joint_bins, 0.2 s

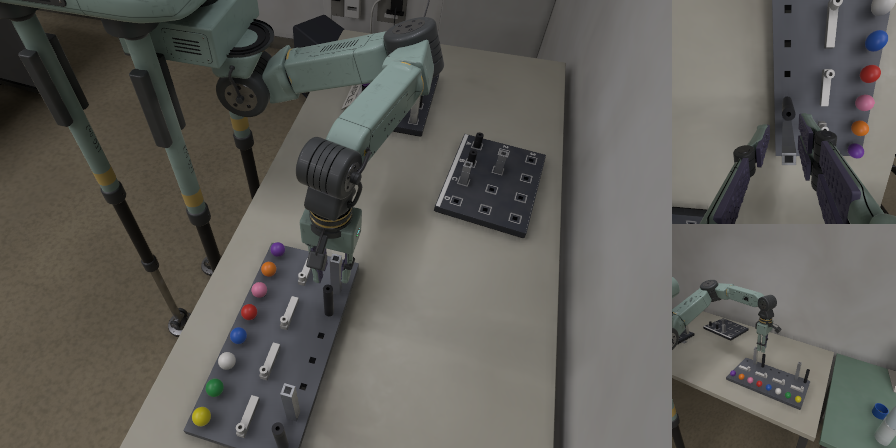R joints -7 110 80 107 68 94 -13, 515 -352 147, 0 0 -100, -100 1 0, 32. Torso joints 613. Base. Camera 667 -814 876, -19 60 -78, 96 28 -1

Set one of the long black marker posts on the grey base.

135 118 139 132 141 121 121 68 128 128 128 128
